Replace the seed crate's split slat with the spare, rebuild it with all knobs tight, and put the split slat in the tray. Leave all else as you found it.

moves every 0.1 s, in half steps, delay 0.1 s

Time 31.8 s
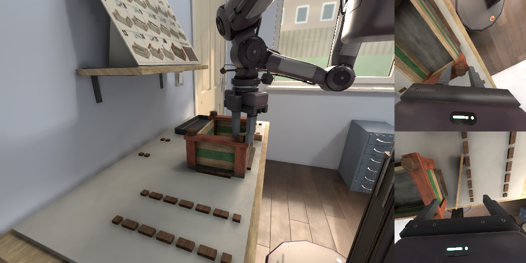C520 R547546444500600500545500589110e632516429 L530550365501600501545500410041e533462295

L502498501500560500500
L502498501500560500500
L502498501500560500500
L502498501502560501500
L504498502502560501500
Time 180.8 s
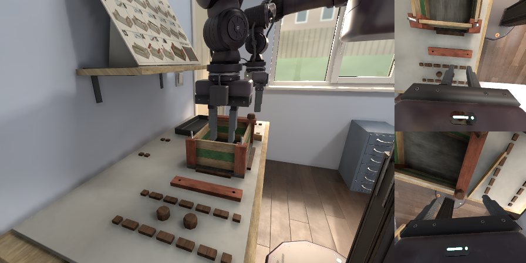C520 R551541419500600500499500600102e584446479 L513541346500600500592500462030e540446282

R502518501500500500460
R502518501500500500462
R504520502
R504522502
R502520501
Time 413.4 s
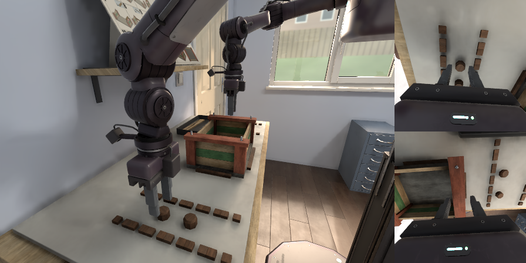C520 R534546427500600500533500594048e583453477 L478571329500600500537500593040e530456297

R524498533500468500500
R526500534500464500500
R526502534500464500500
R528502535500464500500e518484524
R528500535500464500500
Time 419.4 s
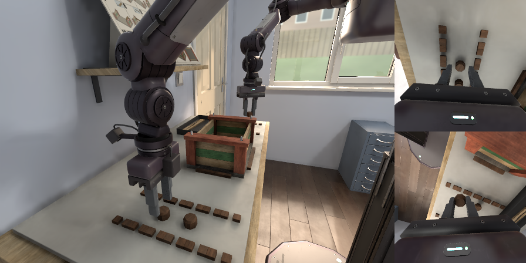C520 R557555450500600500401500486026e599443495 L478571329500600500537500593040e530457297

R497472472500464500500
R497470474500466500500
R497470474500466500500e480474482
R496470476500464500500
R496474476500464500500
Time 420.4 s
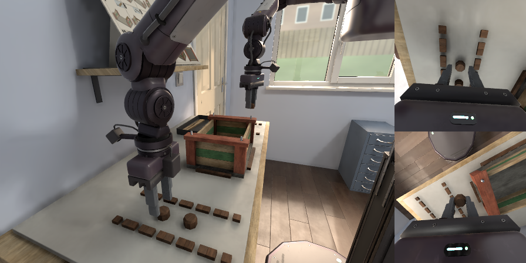C520 R554544435500600500433500426026e591433486 L478571329500600500537500593040e530456298

R498498475500466500500
R497498474500466500500e479490473
R497498474500466500500
R497498474500464500500
R497498472499464502500
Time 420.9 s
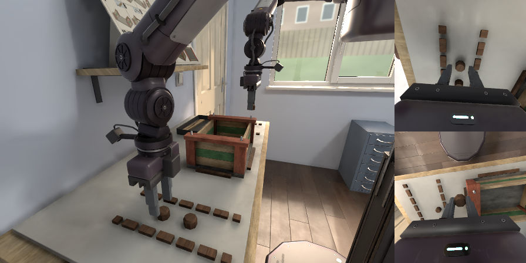C520 R552543428501600500461501408026e585431480 L478571329500600500537500593040e530456298

R497498472499466502500
R499498473500466500500
R498498475498466499500
R498500479500472500500
R499504484500480500500
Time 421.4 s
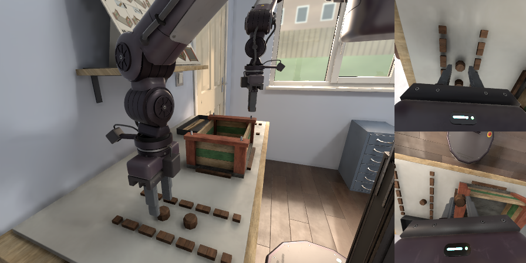C520 R551543421500600500493500400026e581430473 L478571329500600500537500593040e530456298

R500510491500488500500
R503512499499494502500
R504508502
R504504502
R504502502
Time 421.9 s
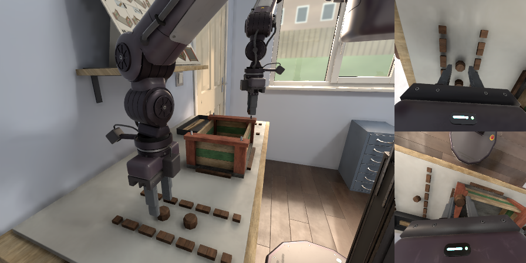C520 R550546419500600500501500400026e580431471 L478571329500600500537500593040e530456298

hold
hold
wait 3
R499500502
R499502502
R502504501
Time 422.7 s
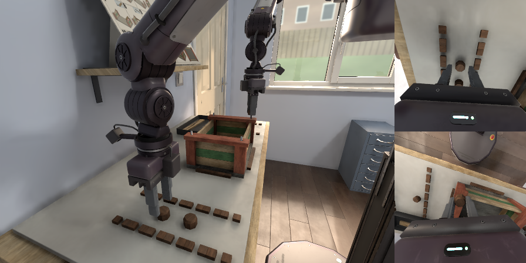C520 R550546419500600500501500400026e579431470 L478571329500600500537500593040e530456298

R503502499
R503502499
hold
hold
R504498502
hold
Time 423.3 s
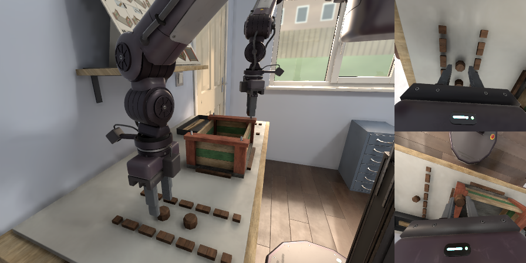C520 R550547419500600500501500400026e579432470 L478571329500600500537500593040e530456298

hold
hold
hold
hold
hold
R502500501
R502502501
R504504502
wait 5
R505504503
R504504500
hold
R503504499
R502504501
hold
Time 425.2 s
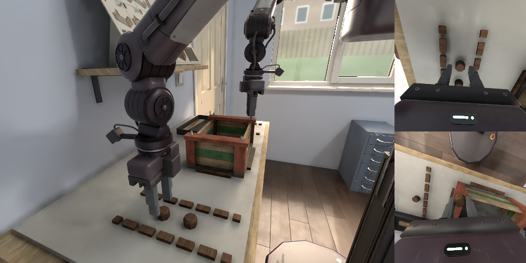C520 R549547419500600500501500400026e579432470 L478571329500600500537500593040e530456298

R501502503
R501502503500500500500
R502504505
R504504506
R505502504
R506504505
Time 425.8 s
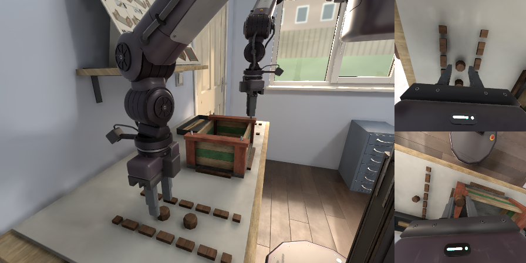C520 R549547419500600500501500400026e579432470 L478571329500600500537500593040e530456298

hold
R509504504
R504500500
hold
R503502499
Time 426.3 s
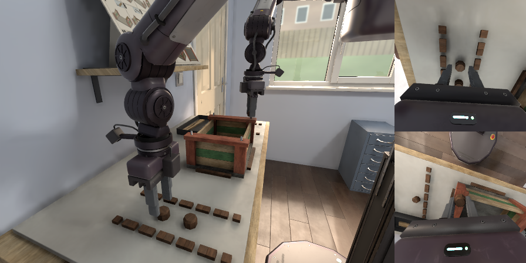C520 R550548419500600500501500400026e579432470 L478571329500600500537500593040e530456298

R502504501
hold
R502502501
R504504502
R504504500
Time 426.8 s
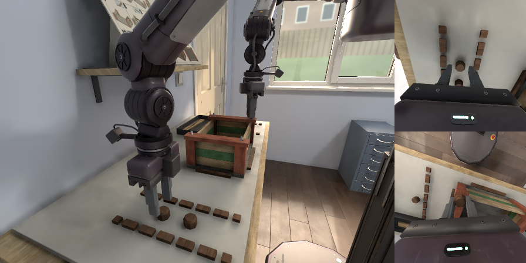C520 R550548419500600500501500400026e579433470 L478571329500600500537500593040e530456298

R504502502
R502502501
R502504501
R502506501
hold
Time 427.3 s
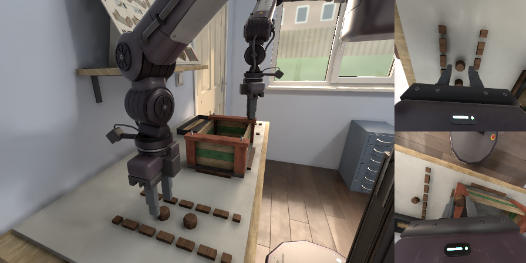C520 R550549419500600500501500400026e579434470 L478571329500600500537500593040e530456298

R504504502
hold
hold
R504502502
R504498502
hold
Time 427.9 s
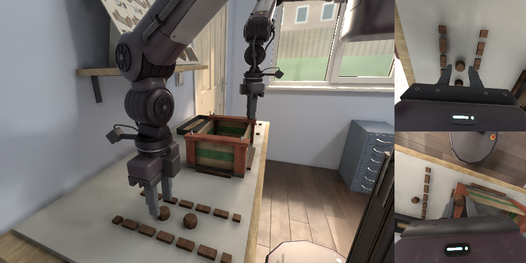C520 R550549419500600500501500400026e579434470 L478571329500600500537500593040e530456298

hold
hold
hold
R504498502500502500500
R504498502500516500500
R504500502500530500500
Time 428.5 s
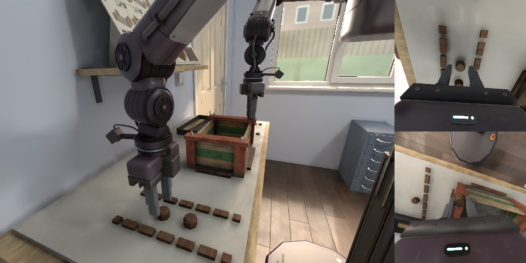C520 R550549419500600500499500400026e579434470 L478571329500600500537500593040e530456298

R504502502500536500500
R504504502500538500500
R504504502500538500500
R504504502500538500500
R504502502500536500500
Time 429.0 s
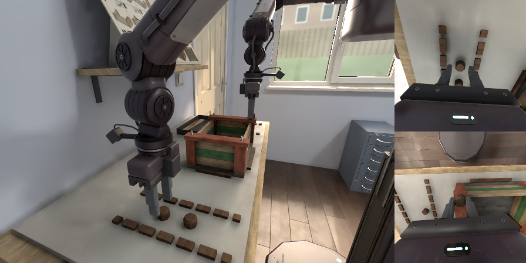C520 R550549419500600500465500406026e580437472 L478571329500600500537500593040e530456298

R504502502500536500500
R504502502500538500500
R504502502500538500500
R504502502500538500500
R504502502500538500500
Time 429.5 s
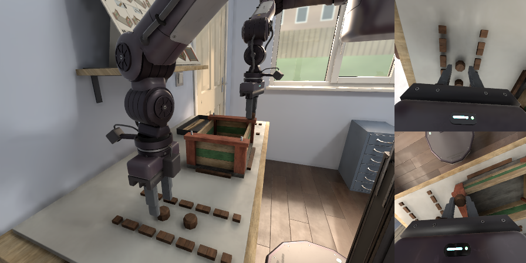C520 R550549419500600500434500425026e581441474 L478571329500600500537500593040e530456298

R504502502500536500500
R504502502500536500500
R504502502500538500500
R504502502500538500500
R504502502500538500500
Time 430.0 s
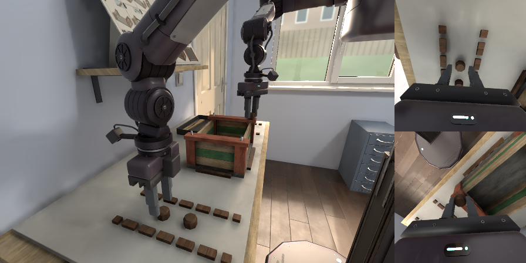C520 R550549420500600500412500452026e582444476 L478571329500600500537500593040e530456298

R504502502500538500500
R504502502500536500500
R504502502500536500500
R504502502500538500500
R504502502500538500500
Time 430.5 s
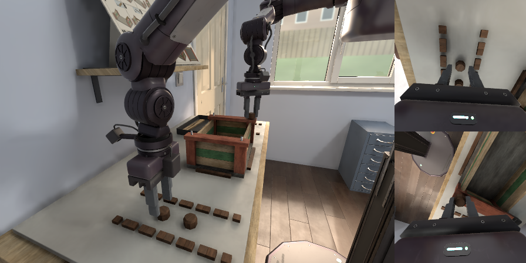C520 R550549420500600500401500486026e583448477 L478571329500600500537500593040e530456298

R504502502500538500500
R504502502500538500500
R504502502500536500500
R504502502500536500500
R504502500500538500500
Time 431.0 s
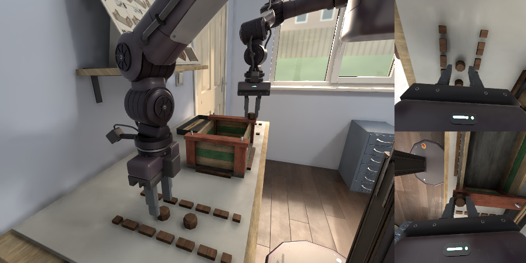C520 R551549420500600500402500521026e584451479 L478571329500600500537500593040e530456298

R504502500500538500500
R504502500500538500500
R504502500500538500500
R504502500500536500500
R504500500500536500500
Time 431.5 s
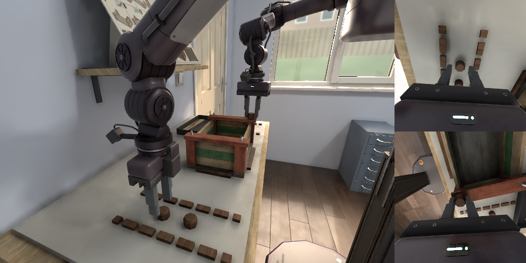C520 R551549419500600500416500554026e585455479 L478571329500600500537500593040e530456298

R504502500500538500500
R504502500500538500500
R504502500500536500500
R504502500500536500500
R504502500500538500500
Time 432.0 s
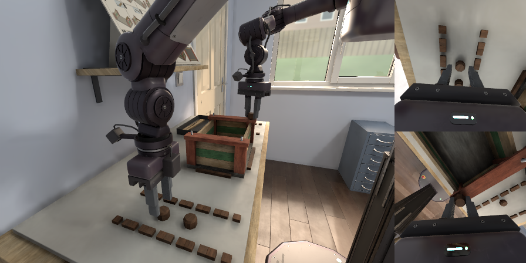C520 R551549419500600500440500580026e586458480 L478571329500600500537500593040e530456298

R504502500500538500500
R504502500500536500500
R504502500500536500500
R504500500500538500500
R504502500500538500500
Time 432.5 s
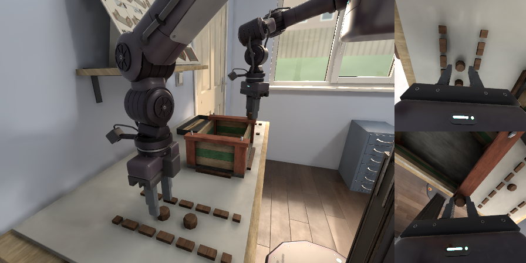C520 R551549419500600500472500596026e587460480 L478571329500600500537500593040e530456298

R504502500500538500500
R504502500500534500500
R504502500500520500500
hold
hold
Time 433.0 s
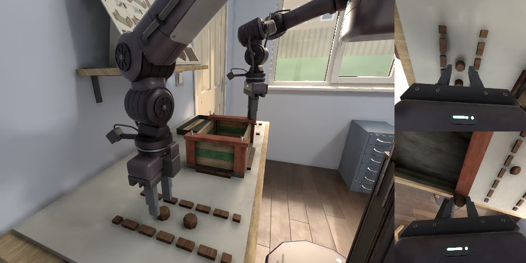C520 R551549419500600500499500600026e588463480 L478571329500600500537500593040e530456298

R504498502500500500500
hold
L504496502
hold
R504498502500500500514
R504498502500500500512
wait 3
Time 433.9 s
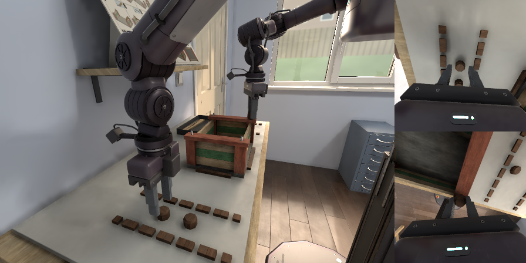C520 R551549419500600500499500600026e588463480 L478571329500600500537500593040e530456298

hold
R503500499
R501500498
R499500497500498500500e490488493
R499498497500482500500
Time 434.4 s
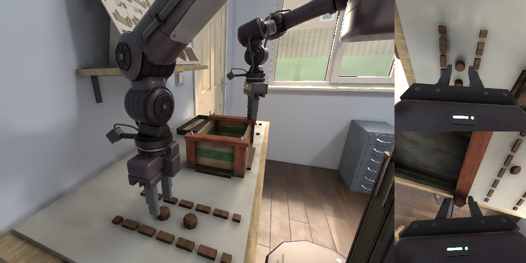C520 R551549419500600500499500600038e588463479 L478571329500600500537500593040e530456298

R500498500500460500500
R504500502500434500500
R504500502500412500500
R504498502500400500500e489472495
R504498502500396500500e487468494
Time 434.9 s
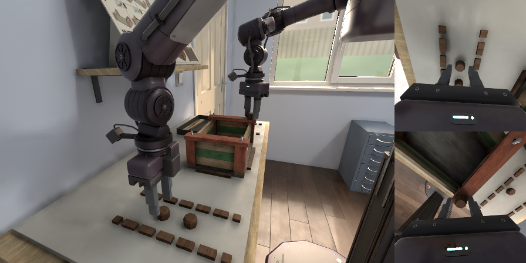C520 R550550419500600500453500588038e586459479 L478571329500600500537500593040e530456297

R502498501500398500500e490472493
R502498501500398500500e490474493
R502498501500398500500e490472493
R502500501500398500500e491474491
R504498502500398500500e491472491
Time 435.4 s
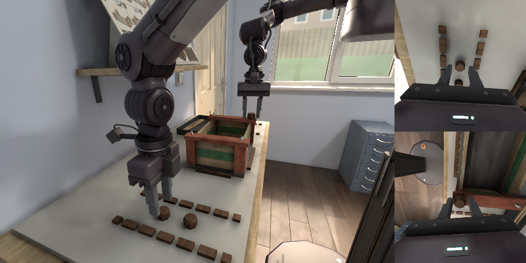C520 R550549419500600501400500510038e583451477 L478571329500600500537500593040e530456298

R504498500499398502500e492470490
R504498500500398500500
R502498501500398500500
R502500501498398499500
R502500501500398500500
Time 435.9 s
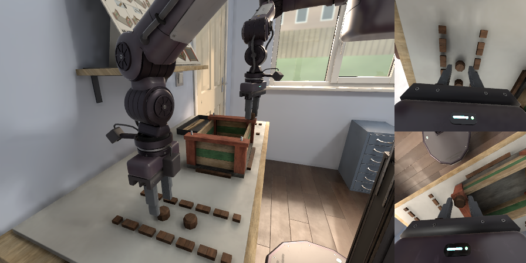C520 R550549419500600500436500423038e581443475 L478571329500600500537500593040e530456298

R504498502499414502500e490470482
R504498500500436500500
R504498500500464500500
hold
hold
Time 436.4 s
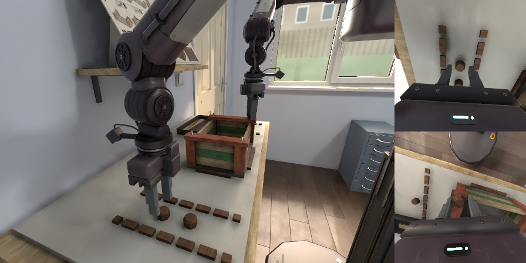C520 R550549419500600500501500400038e579436471 L478571329500600500537500593040e530456298

R504498502500500500462
hold
hold
hold
hold
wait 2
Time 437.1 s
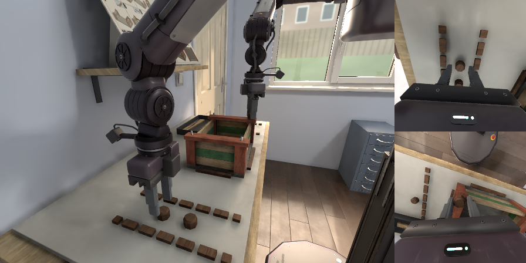C520 R550549419500600500501500400027e579436471 L478571329500600500537500593040e530456298

hold
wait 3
R502500501
hold
R503502499
hold
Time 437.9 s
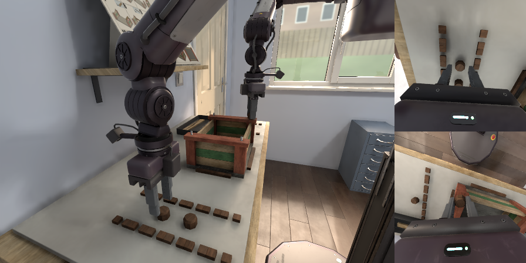C520 R550549419500600500501500400026e579436471 L478571329500600500537500593040e530456298

hold
R503502499500510500500
R503500499499530502500
R503500499499552502500
R503500499500574500500
R503500499500588500500
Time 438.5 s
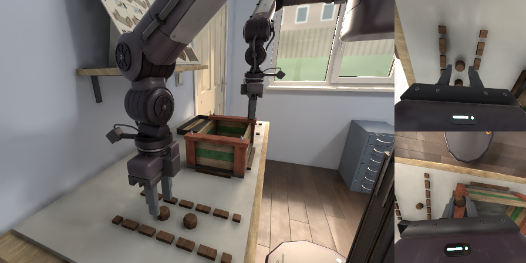C520 R550549419500600500480500402026e580438473 L478571329500600500537500593040e530456298

R501500498499592502500
R501500498499594502500
R501502498500596500500
R501500498500596500500
R502500501500594500500
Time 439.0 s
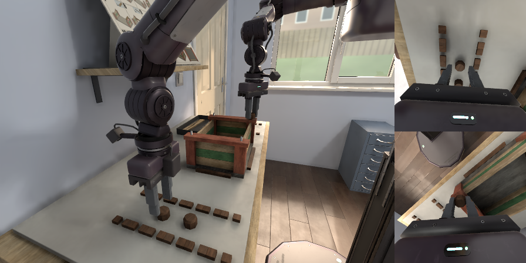C520 R550549419500600500412500452026e582447476 L478571329500600500537500593040e530456298

R502500501500594500500
R502500501500596500500
R502500501500596500500
R502500501500594500500
R500502500500594500500
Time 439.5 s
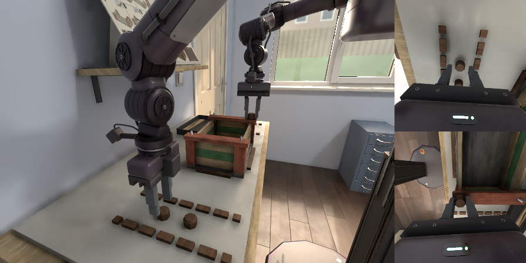C520 R551549419500600500407500538026e585456478 L478571329500600500537500593040e530456298

R500500500500594500500
R500500500500594500500
R502500501500592500500
R502502501500580500500
R502500501500560500500
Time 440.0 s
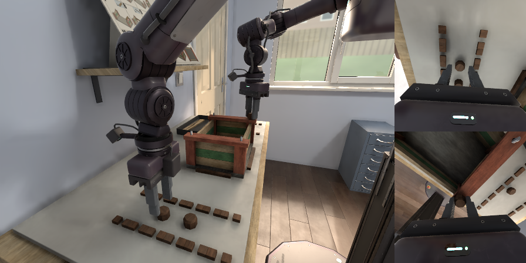C520 R551549418500600500470500596026e588463479 L478571329500600500537500593040e530456298

R502500501500534500500
hold
hold
R502500501500500500514
R502500501500500500512
hold
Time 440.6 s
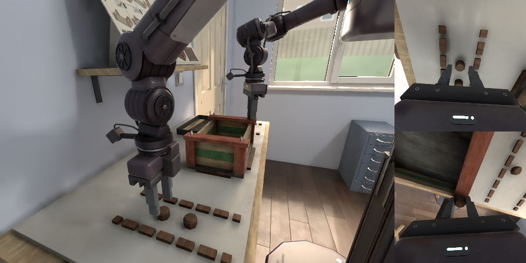C520 R551549418500600500499500600026e588465479 L478571329500600500537500593040e530456298

hold
R502500501
hold
hold
R505498503e496492500
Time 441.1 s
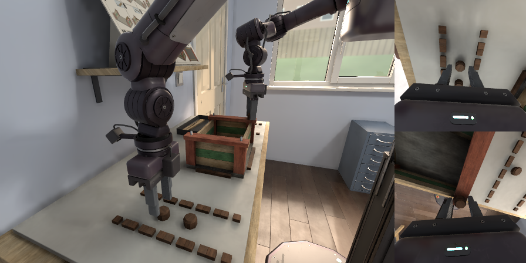C520 R550550418501600500499500600038e588465478 L478571329500600500537500593040e530456298

R504500506502498501500e493484501
R503500503501480503500e487470499
R502498501500458500500e486464498
R504498502500432500500e488470497
R504498502500410500500e493474497
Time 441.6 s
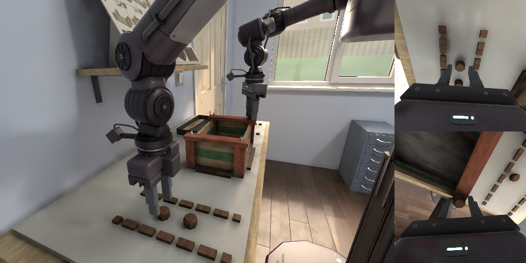C520 R550550419500600501483499599038e586459479 L478571329500600500537500593040e530456297

R504498502500400500500e491474496
R504498502500398500500e490474493
R503498499500398500500e490474493
R503498499500396500500e489472491
R504500502500396500500e491474491
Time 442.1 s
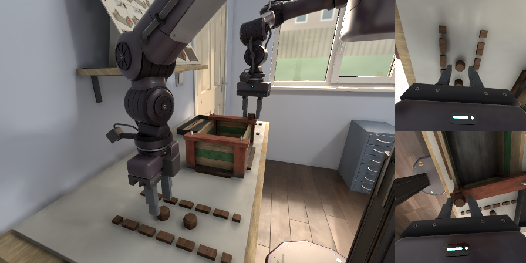C520 R550550419500600500411500546038e584452478 L478571329500600500537500593040e530456298

R502498501500398500500e491472491
R503500499500398500500e490472489
R504498500500398500500e491470487
R502498501500398500500e489468486
R502498501500398500500e490468484
